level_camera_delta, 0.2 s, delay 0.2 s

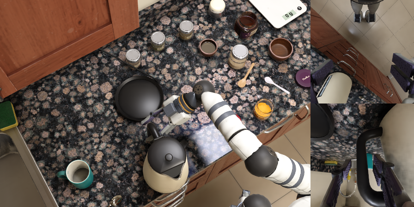R -21 1310 459, -72 62 -32, 40 0 -92, 50. L 234 1229 153, 0 100 0, -23 0 -97, 120. Camera 1434, 0 92 39, 100 0 0

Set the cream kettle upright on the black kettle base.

R500500500500500500460
